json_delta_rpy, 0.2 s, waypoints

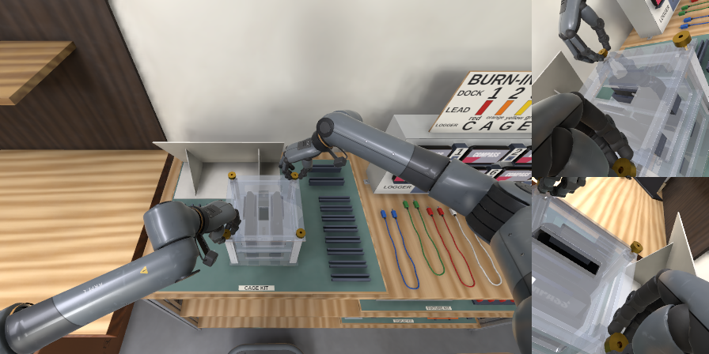R 599 -96 228, 0 -1 -100, 16 99 -1, 16, tips 17 30 124, 25 62 125, 6 64 125, -13 57 121. L 407 97 228, 0 1 -100, -81 58 0, 16, tips 17 -28 123, 25 -60 124, 6 -61 125, -13 -55 121. Base. Head -1 52. Camera 124 0 816, 62 -1 -78, -1 -100 0

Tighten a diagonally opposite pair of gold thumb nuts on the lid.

{"right": {"position": {"x": 1.1, "y": 0.2, "z": -0.2}, "rotation": {"roll": 0.5, "pitch": 0.1, "yaw": -23.0}, "grip": 0.01, "thumb": {"thumb_x": 1.0, "thumb_y": 13.0, "thumb_z": -4.0}, "index": {"index_x": 0.0, "index_y": -6.0, "index_z": -2.0}, "middle": {"middle_x": 0.0, "middle_y": -4.4, "middle_z": -1.6}, "ring": {"ring_x": -0.1, "ring_y": -0.1, "ring_z": 0.0}}, "left": {"position": {"x": 0.0, "y": 0.0, "z": -0.1}, "rotation": {"roll": -0.6, "pitch": 0.4, "yaw": -26.0}, "grip": 0.01, "thumb": {"thumb_x": 0.1, "thumb_y": -11.0, "thumb_z": -3.1}, "index": {"index_x": 0.0, "index_y": 5.6, "index_z": -2.2}, "middle": {"middle_x": 0.0, "middle_y": 5.2, "middle_z": -1.5}, "ring": {"ring_x": -0.2, "ring_y": -0.1, "ring_z": 0.0}}}
